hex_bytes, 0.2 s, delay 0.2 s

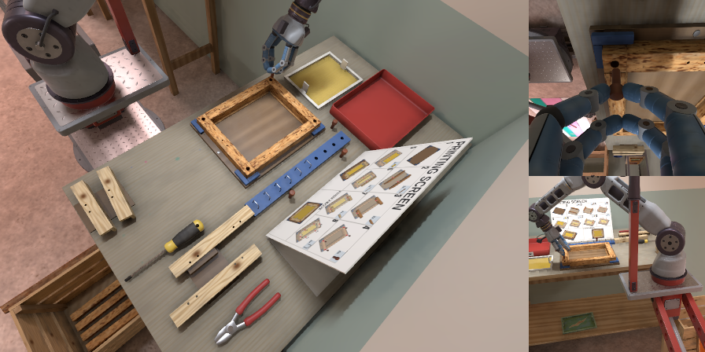R 79 583 655, -37 87 -32, 65 0 -76, 10, tips 18 -13 146, 18 13 146, -18 11 144, -18 0 143. Base. Camera 1505, 9 90 43, 100 -10 0

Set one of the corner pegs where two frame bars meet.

802805806800800800FFF800800800800800800800800800800800800800800800
